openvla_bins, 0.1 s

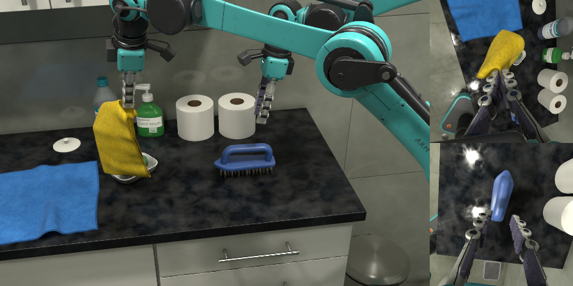R 116 -79 1360, -18 84 51, -9 -53 84, 36. L -191 -97 1184, -15 67 73, -16 -74 65, 3. Camera 845, -3 -84 -54

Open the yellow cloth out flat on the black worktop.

128 128 128 128 128 128 78 128 128 128 128 128 128 0
